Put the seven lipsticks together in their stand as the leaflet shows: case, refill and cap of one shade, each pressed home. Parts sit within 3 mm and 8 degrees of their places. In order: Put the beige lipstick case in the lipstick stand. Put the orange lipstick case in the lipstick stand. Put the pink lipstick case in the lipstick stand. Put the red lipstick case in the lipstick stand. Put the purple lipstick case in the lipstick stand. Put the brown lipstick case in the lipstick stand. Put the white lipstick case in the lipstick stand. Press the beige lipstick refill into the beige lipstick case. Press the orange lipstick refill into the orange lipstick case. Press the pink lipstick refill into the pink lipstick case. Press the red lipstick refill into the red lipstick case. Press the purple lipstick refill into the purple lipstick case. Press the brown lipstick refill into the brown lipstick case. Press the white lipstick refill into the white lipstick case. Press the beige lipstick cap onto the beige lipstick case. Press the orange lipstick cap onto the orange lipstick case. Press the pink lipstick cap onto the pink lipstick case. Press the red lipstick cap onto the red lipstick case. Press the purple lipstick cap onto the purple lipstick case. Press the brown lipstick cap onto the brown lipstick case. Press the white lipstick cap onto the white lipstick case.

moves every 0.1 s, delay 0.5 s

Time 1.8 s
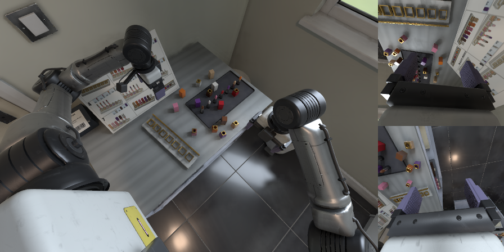C566 R563621295500600500566500425094e588606223 L468620343500600500434500575094e394606330

hold
R500498500 L500498500
R500493500e500493500 L500493500e500493500
R500486500e500485500 L500486500e500486500
R500479501e500479500 L500479500e500479500
R500475500e500477501 L500475500e501477501
R500473500e500476501 L500473500e501475502
R500476500e500477500 L500476501e500477501
R500478500e500478500 L500478500e500478500
R500478500e500478500 L500478500e500478500
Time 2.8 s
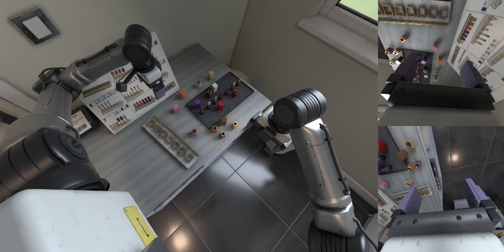C566 R562622295500600500566500425094e587609224 L467622344500600500434500575094e393609332

R500478500e500478500 L500478500e500478500
R500478500e500478500 L500478500e500478500
R500478500e500478500 L500478500e500478500
R500479500e500479500 L500479500e500478500
R500479500e500479500 L500479500e500479500
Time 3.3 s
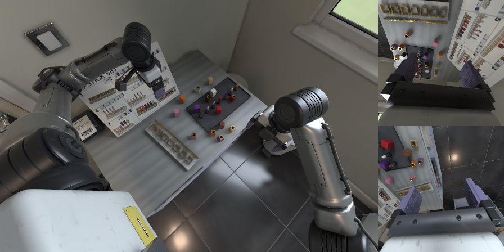C567 R562617298500600500566500424094e586605227 L467617347500600500434500576094e393605336

R500480500e500480499 L500480500e500479500
R500482500e500480499 L500482500e500480499
R500487500e500483498 L500487500e499483497
L500494500
hold
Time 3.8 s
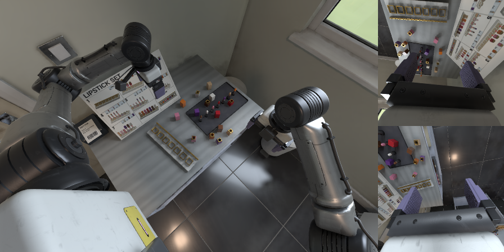C567 R562617289500600500566500425094e587604219 L467617337500600500434500575094e393605326

hold
hold
hold
hold
B500500495
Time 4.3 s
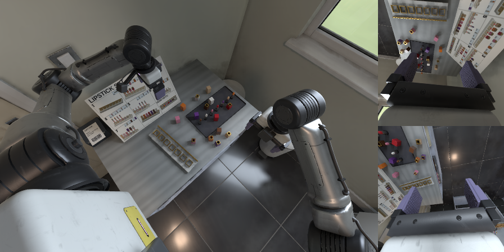C567 R562628294500600500565500424094e586613222 L467628342500600500435500576094e393613331

B500500486
B500500475
B500500464
B500500454
B500500445
B500500437
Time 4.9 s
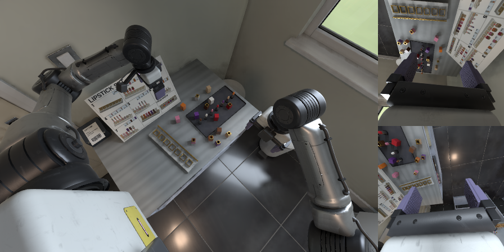C567 R562627293500600500565500424094e586612222 L468627342500600500435500576094e393613331

B500500430
B500500424
B500500420
B500500417
B500500416
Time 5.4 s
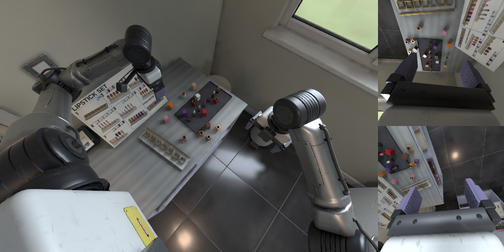C567 R560622290500600500564500423094e583607218 L466621341500600500436500577094e392607331

B500500417
B500500419
B500500422
B500500427
B500500433
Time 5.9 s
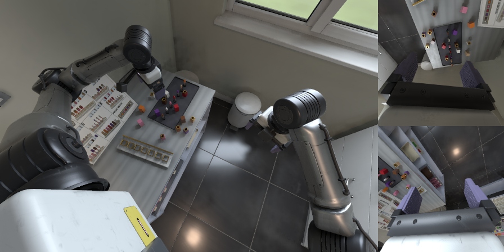C567 R561621290500600500563500422094e583606218 L468621342500600500437500578094e393607333

B500500440
B500500449
B500500459
B500500470
B500500480
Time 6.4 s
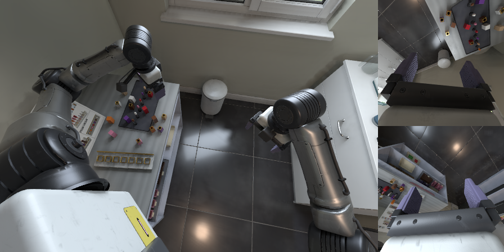C567 R562621291500600500563500423094e584606219 L468621342500600500437500577094e394606333

B499500491
B494505498
B484514500
B471523500
B460531499
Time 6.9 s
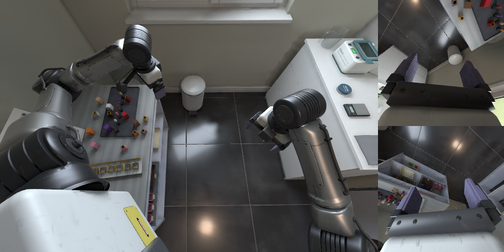C567 R562622293500600500565500424094e585607221 L467622342500600500435500576094e393608331

B456535499
B456535499
B462530499
B472523499
B485512500
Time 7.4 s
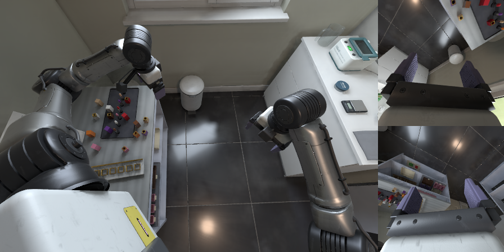C567 R559622292500600500565500424094e582607220 L464622341500600500435500576094e389608330

hold
hold
hold
hold
hold
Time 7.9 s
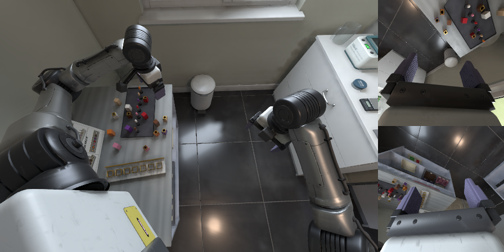C567 R558621294500600500566500425094e583606223 L463621342500600500434500576094e389606331

hold
hold
hold
L500504501500502500460e497496500
L500509502500504500460e493492500
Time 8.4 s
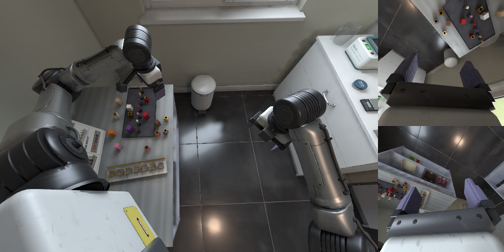C566 R562621294500600500565500424094e586606222 L467621343500600500435500576094e393607331

L500518503500507500460e489484501
L500526504500511500500e486477502
L501533507500515500460e488474503
L501537508500516500460e493485501
L501540507500517499462
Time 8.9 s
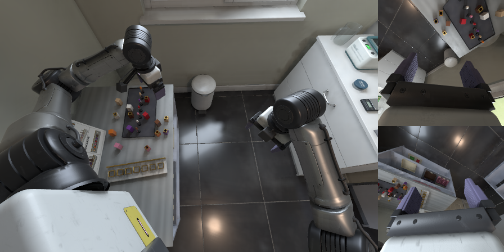C566 R562621294500600500565500424094e586606222 L467621343500600500436500577094e393606331

L501541506500517499500
L501541506500517500500
L501540508500517500500
L501540508500517500500
L500540507501517500500
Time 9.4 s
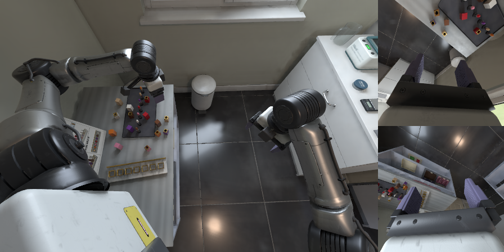C566 R562621294500600500565500424094e586606222 L468636346499600500453500588066e388597332

L500543506501516499500
L501545506500515499500
L501545506500513500500
L500544505500510500500
L500542504501507500500
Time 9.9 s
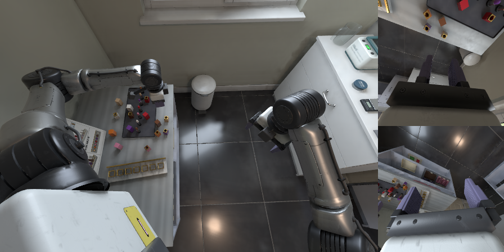C566 R562621294500600500565500424094e586606222 L468657349499600499482501598037e389604330

L500539502501504500500
L501532500
L500526500
L500517500
L500510500500500500500
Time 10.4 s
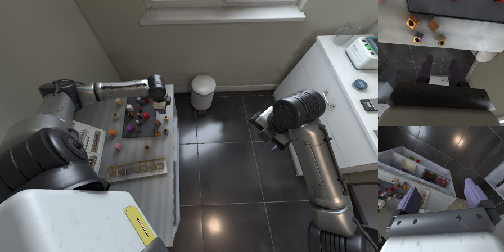C566 R562621294500600500565500424094e586606222 L468680352500600499507501600037e393614326

L500504500
hold
L500500500
hold
hold
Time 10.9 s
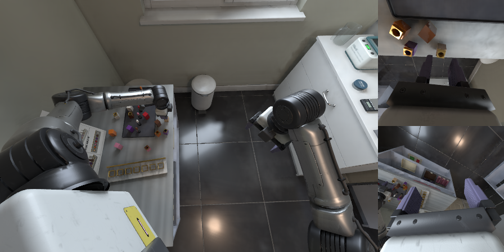C566 R562621294500600500565500424094e586606222 L468696353500600500511500599037e397622323

hold
L499502500
L499506500
L499512500
L500516500
L500518501
L500519501
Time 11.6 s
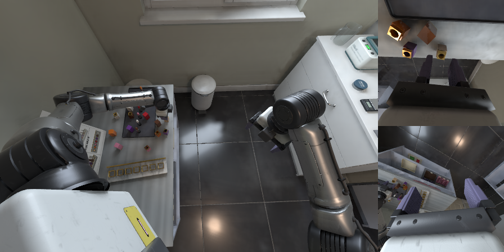C566 R562621294500600500565500424094e586606222 L468697353500600500511500599037e398623323

L500517501
L501515499
L501510500
L500507500
hold
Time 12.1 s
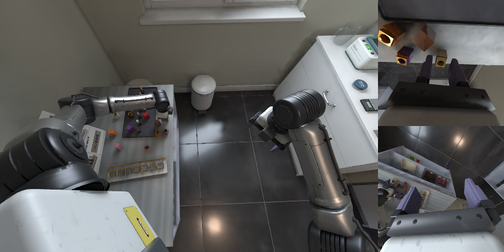C566 R562621294500600500565500424094e586606222 L468704353500600500511500599037e399626321

L500501500
hold
L500500500500500500480
hold
L500500500
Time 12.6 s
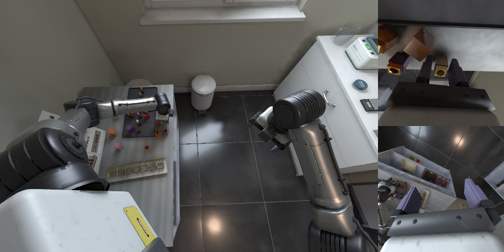C566 R562621294500600500565500424094e586606222 L468710353500600500511500599037e402629320

hold
hold
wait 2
L500500500500500500490
hold
hold
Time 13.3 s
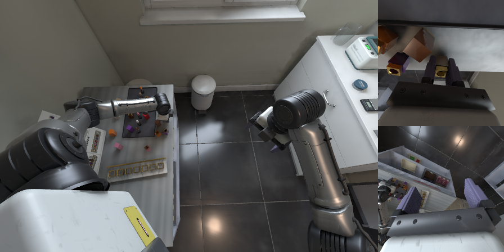C566 R562621294500600500565500424094e586606222 L468710353500600500511500599024e402629319

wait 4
L500495500
L500488499
L500477500
L499469499e488488505
L493465493
L485467483499499500500
L476476474499497500500
L471487468500496500500
L469497463500496500500
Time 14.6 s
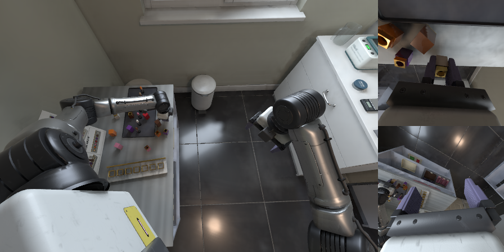C566 R562621294500600500565500424094e586606222 L468704353500600500511500599024e400627321

L469501462500497500500
L470501463499497500500
L470499464499496500500
L469498464500496500500
L469499465500497500500e481476492
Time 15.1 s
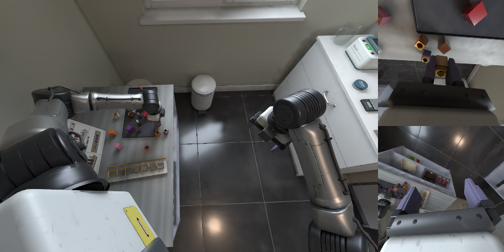C566 R562621294500600500565500424094e586606222 L458691341500600500507500600024e387615321

L469500465500497500500e482479490
L469501465500496500500e483482488
L469501464500496500500e483484486
L470500463499496500500e483486482
L470500463499497501500
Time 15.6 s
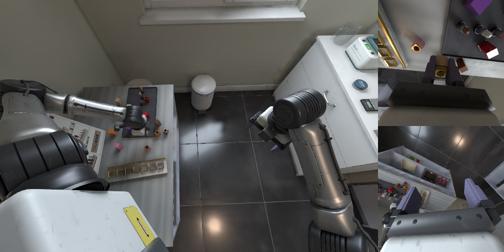C566 R562621294500600500565500424094e586606222 L442691322500600500500500600024e374601318

L469500463500497501500e492482496
L469500464500496500500
L470499466500496500500
L470500465500497500500
L469503460499497500500
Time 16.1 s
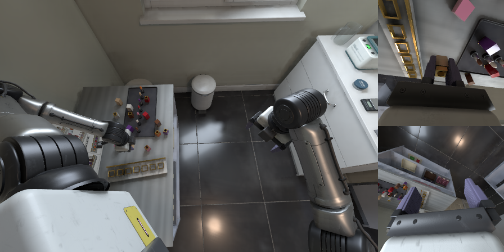C566 R562621294500600500565500424094e586606222 L426690304500600500494500600024e365592311

L471507463499497500500e495505491
L476512471500497501500e494511487
L485518482500498500500e496515488
L493520490500499500500e498517490
L498517497e501514495
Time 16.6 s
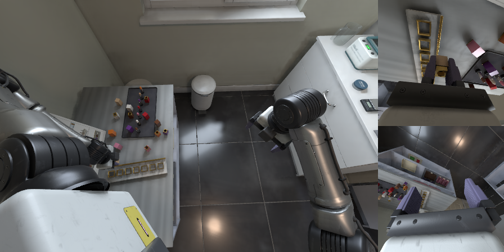C566 R562621294500600500565500424094e586606222 L411691285500600500488500599024e367583316

L500511500e502509499
hold
L500502501
hold
hold
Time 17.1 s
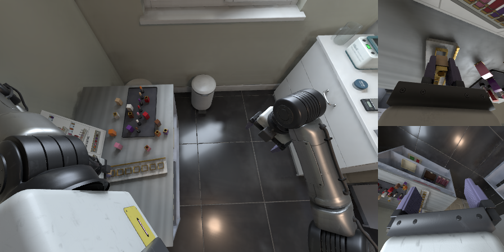C566 R562621294500600500565500424094e586606222 L402698274500600500484500599024e364589311

hold
hold
L501500500
L502501499e503502503
L502502499e504503504
L501503500e503503503
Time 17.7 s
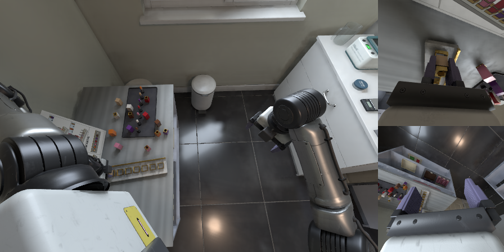C566 R562621294500600500565500424094e586606222 L402701274500600500484500599024e365591310

L500503499e501503501
L499503499
L500503500
L500503501
L500503500
L500503500
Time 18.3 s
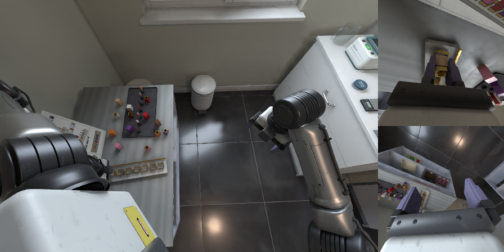C566 R562622294500600500565500424094e586606222 L403702274500600500484500599024e366593311

L500503499
L501503499
L501503499
L501503499
L501503499
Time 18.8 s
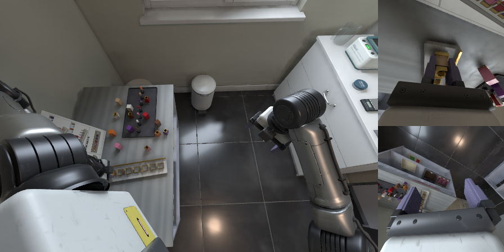C566 R562621294500600500565500424094e586606222 L403703274500600500484500599024e366594311

L501503500
L501504500
L500504500
L501500500
hold
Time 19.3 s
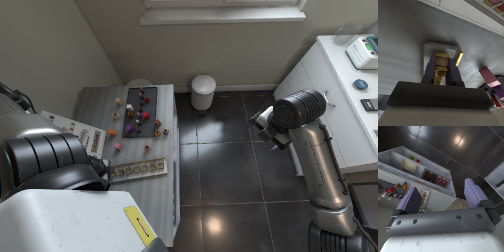C566 R562621294500600500565500424094e586606222 L403705274500600500484500599024e366595310

hold
hold
hold
hold
hold
L501503500
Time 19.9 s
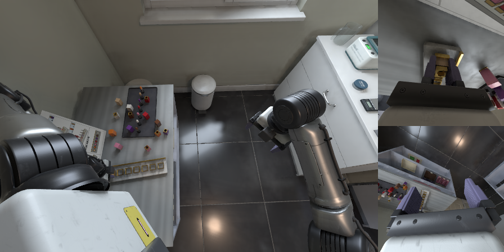C566 R562621294500600500565500424094e586606222 L403705274499600500484500599024e366596310

L501506500
L501508500
hold
L501507500
L501506500
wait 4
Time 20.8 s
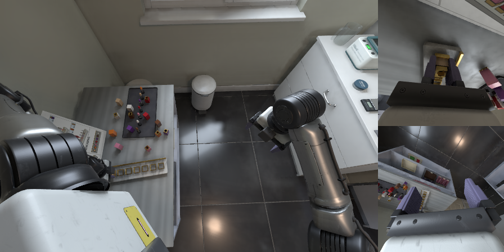C566 R562621294500600500565500424094e586606222 L403706274500600500484500599024e366596309

L501506499
hold
L500505499
hold
hold
hold
hold
hold
L500504499
L500502499
L500501499
L500500499
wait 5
L500499499
L501499499
hold
hold
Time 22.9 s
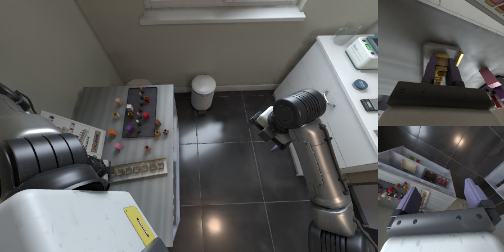C566 R562621294500600500565500424094e586606222 L403705274500600500484500599024e366596309

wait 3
L501498500
L501496500
L501494500
L500493500
L500494500
L500496500e503497506
L500498500
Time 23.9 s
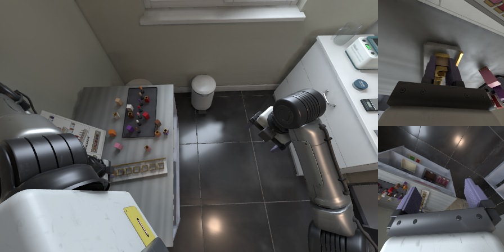C566 R562621294500600500565500424094e586606222 L403705274499600500484500599024e366595310

hold
hold
hold
hold
L499501500
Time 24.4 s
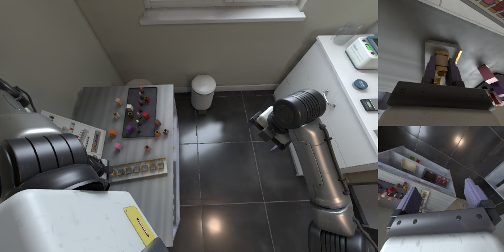C566 R562621294500600500565500424094e586606222 L403702274500600500484500599024e366593312

hold
L499503500
L500504500
L501505500
L501505500
L500506500
L499505500
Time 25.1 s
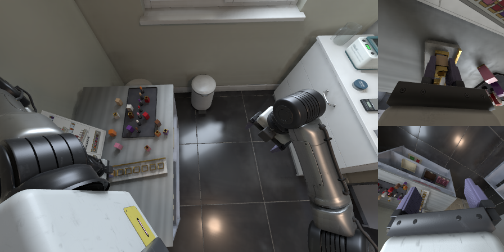C566 R562621294500600500565500424094e586606222 L403702274500600500484500599024e367593312

L500505500
L500505500
L501506501
L501508501
L501509501
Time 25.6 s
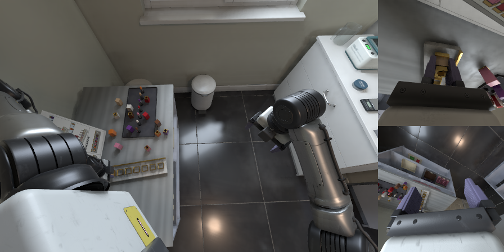C566 R562621294500600500565500424094e586606222 L403705274500600500484500599024e366595311

L501511500
L501512500
hold
hold
hold
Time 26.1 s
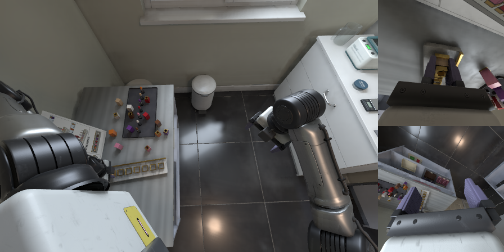C566 R562622294500600500565500424094e586606222 L403706274500600500484500599024e367596310

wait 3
L501509500
L501506500
L501503500
L500501501
L500499501
hold
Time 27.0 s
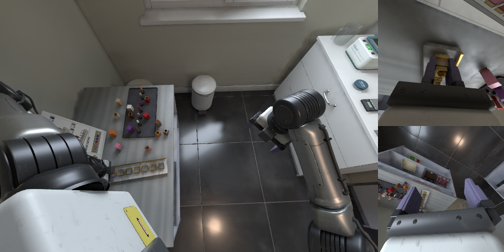C566 R562622294500600500565500424094e586606222 L403706274500600500484500599024e367596310

L500499500
hold
hold
hold
hold
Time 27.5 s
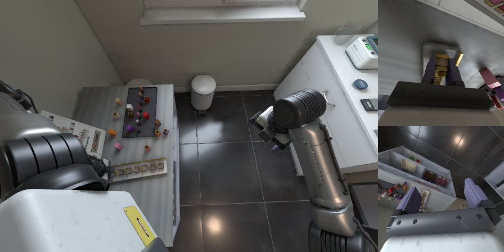C566 R562621294500600500565500424094e586606222 L403705274500600500484500599024e366595311

L500501500
L500502500
L500502500
hold
hold
L500501500500500500515
L500501500500500500511
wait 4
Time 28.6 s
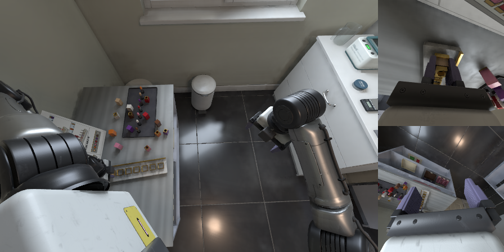C566 R562621294500600500565500424094e586606222 L403706274500600500484500599024e366596310

L500499500
L500496500
L500490500
L500484500
L501482500
L500484499
L500490499e504494508
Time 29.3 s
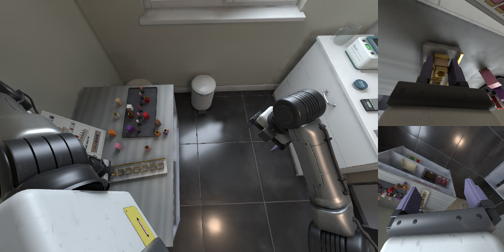C566 R562621294500600500565500424094e586606222 L403706274500600500484500599035e366596310

hold
hold
hold
hold
L503499503500498500500
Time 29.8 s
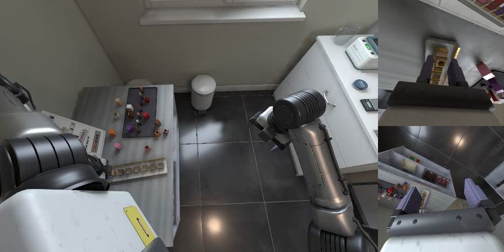C566 R562621294500600500565500424094e586606222 L403698274500600500484500599035e367590314

L508498507500497500500
L515495515500494500500
L521493522500492500500
L526492529500490500500
L530493532500488500500
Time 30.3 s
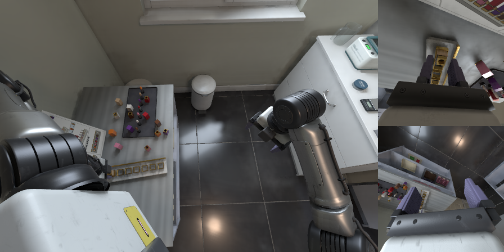C566 R562621294500600500565500424094e586606222 L403697274500600500484500599035e368590316

L533496533500487500500
L535499532500487500500
L535500533500487500500
L534500534500487500500
L533500535500488500500
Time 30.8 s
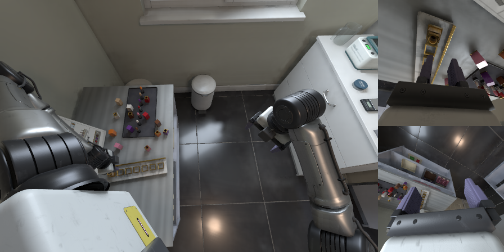C566 R562621294500600500565500424094e586606222 L413694284500600500471500596035e371588320

L533500534500488500500
L533500534500487499500
L531501534501487500500
L533500534501487500500
L534500533500488500500
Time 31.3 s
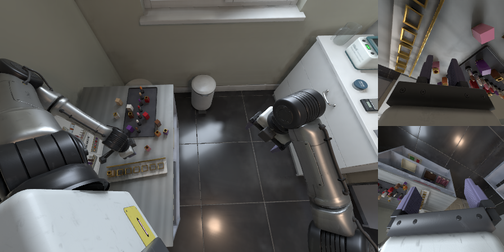C566 R562621294500600500565500424094e586606222 L430694302499600500449500586035e375590324

L532502531500489500500
L526506527500490500500
L518512518500493500500
L510516510501496500500
L503515504
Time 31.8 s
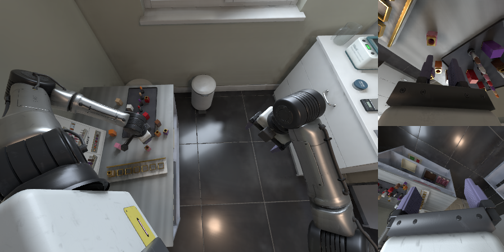C566 R562621294500600500565500424094e586606222 L447694319500600500431500572035e380600324

L499511501
hold
hold
hold
L500500500
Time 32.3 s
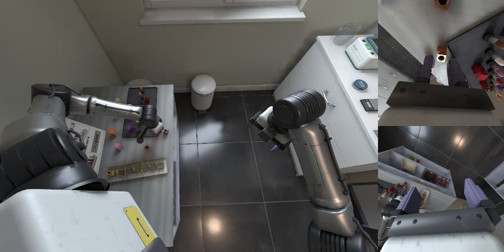C566 R562621294500600500565500424094e586606222 L457699329500600500422500563035e386612322

L500501500
L500503499
L500506499
L499512499499499500500
L498517500
L499518500
L500516500
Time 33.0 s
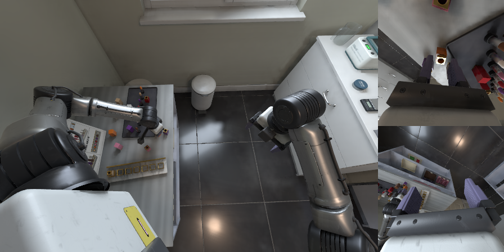C566 R562621294500600500565500424094e586606222 L457701330500600500422500563035e387614321

L500511500
L500507501
hold
hold
L500500500500500499500
